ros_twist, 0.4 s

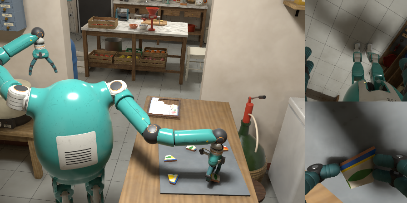R -440 -605 35, 0 0 -100, 61 -79 0, 43, tips 0 -30 130, 12 30 130, -12 30 131. L 420 128 314, 0 0 -100, 0 -100 0, 126, tips 0 75 145, 12 -74 147, -12 -74 147. Base. Camera -1354 58 993, 83 -31 -46, -32 -94 4

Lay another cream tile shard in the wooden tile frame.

right_twist: {linear: {x: 0.104, y: -0.008, z: 0.036}, angular: {x: 0.00, y: 0.01, z: -0.19}}
right_gripper: {position: 0.028}
right_thumb: {thumb_x: 0.000, thumb_y: 0.008, thumb_z: -0.002}
right_index: {index_x: 0.000, index_y: -0.006, index_z: -0.001}
right_middle: {middle_x: 0.000, middle_y: -0.005, middle_z: -0.002}
left_twist: {linear: {x: 0.000, y: 0.000, z: 0.000}, angular: {x: 0.00, y: 0.00, z: 0.00}}
left_gripper: {position: 0.126}
left_thumb: {thumb_x: 0.000, thumb_y: 0.000, thumb_z: 0.000}
left_index: {index_x: 0.000, index_y: 0.000, index_z: 0.000}
left_middle: {middle_x: 0.000, middle_y: 0.000, middle_z: 0.000}
cmd_vel: {linear: {x: 0.000, y: 0.000}, angular: {z: 0.000}}
